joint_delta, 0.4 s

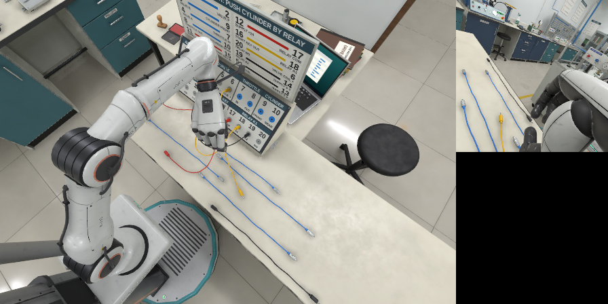R joints -10 36 72 -95 152 91, 582 -53 209, -8 -29 -95, -78 -58 24, 7, tips 24 46 154, 25 88 157, 9 62 105, -14 57 94, -30 55 84. Torso joints 474. Base. Camera 382 -278 892, 24 26 -93, 64 -76 -5

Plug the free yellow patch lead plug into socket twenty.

R551493526576475619501t500499500i500499500m500500500r500500500l500500500
